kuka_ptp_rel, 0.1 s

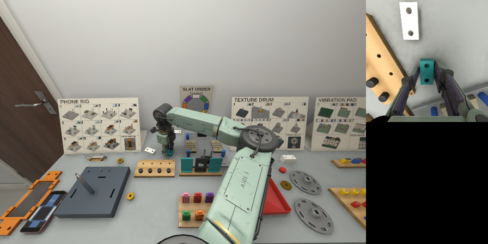R joints 43 97 -90 106 -83 88 -4, 709 85 22, 0 0 -100, 92 -39 0, 36. Torso joints 613. Base. Head 0 36. Camera 244 0 558, 81 0 -59, 0 -100 0

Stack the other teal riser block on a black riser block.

GRIP(18.3)
